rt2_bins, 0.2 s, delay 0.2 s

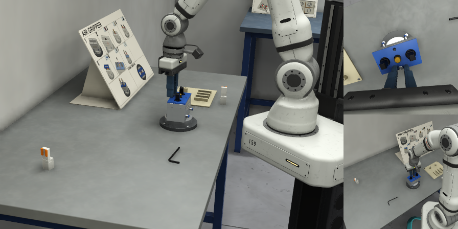R 264 -328 108, 0 0 -100, 88 47 0, 15. Base. Camera 1235 954 681, -56 -74 -37, -80 59 4

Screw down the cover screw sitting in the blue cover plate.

0 129 129 128 128 128 216 220 128 128 128
